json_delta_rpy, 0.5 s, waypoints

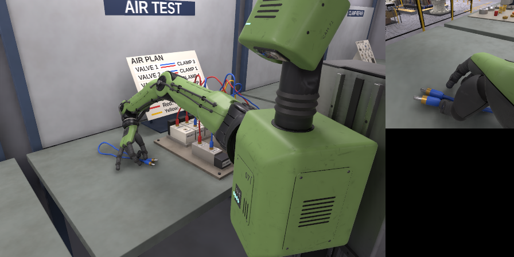R 307 -523 862, -46 36 -81, 59 81 3, 4, tips 20 38 122, 21 80 126, 6 33 91, -18 144 97. Base. Camera 300 370 1361, -19 -90 -39, -98 20 0

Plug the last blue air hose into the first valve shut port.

{"arm": {"position": {"x": -1.4, "y": -3.1, "z": -1.5}, "rotation": {"roll": -0.1, "pitch": -0.1, "yaw": 0.0}, "thumb": {"thumb_x": 2.2, "thumb_y": -1.1, "thumb_z": 0.8}, "index": {"index_x": 0.0, "index_y": 0.2, "index_z": 0.0}, "ring": {"ring_x": 0.3, "ring_y": -0.7, "ring_z": 0.5}}}
